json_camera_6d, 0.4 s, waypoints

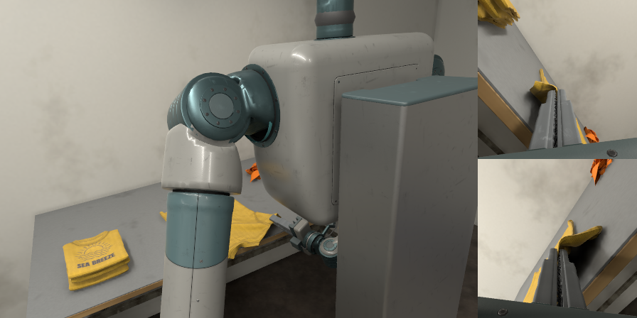R 127 218 1184, -60 -24 76, 38 75 54, 3. L -180 299 1031, -36 -38 85, 33 -91 -26, 2. Base. Camera 665, -8 -94 -34
{"right": {"position": [0.127, 0.218, 1.184], "rotation": [0.707, -0.612, 0.354, 0.382, 0.752, 0.538], "gripper": 0.003}, "left": {"position": [-0.180, 0.299, 1.031], "rotation": [-0.874, -0.185, -0.450, 0.327, -0.908, -0.261], "gripper": 0.002}, "base": [0.000, 0.000, 0.000]}

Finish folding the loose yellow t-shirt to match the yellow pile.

{"right": {"position": [0.139, 0.220, 1.180], "rotation": [0.657, -0.696, 0.291, 0.460, 0.676, 0.576], "gripper": 0.003}, "left": {"position": [-0.181, 0.309, 1.013], "rotation": [-0.834, -0.285, -0.472, 0.416, -0.888, -0.199], "gripper": 0.000}, "base": [0.000, 0.000, 0.000]}
